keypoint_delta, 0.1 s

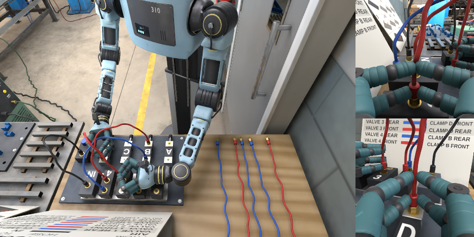R -332 655 397, 19 -1 -98, -98 -5 -19, 2, tips 18 -8 132, 19 10 132, -19 9 131, -19 -12 130. L -244 644 295, -100 3 1, 1 1 100, 0, tips 19 7 108, 19 -6 107, -19 -11 108, -19 10 108. Base. Camera 1591, -4 77 64, 100 6 0

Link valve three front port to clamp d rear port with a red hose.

R500501499495499499504500501t500492498i500502497m500503498r500498498 L498501500501499499501499499t500503498i500498498m500502497r500499497 B500500500
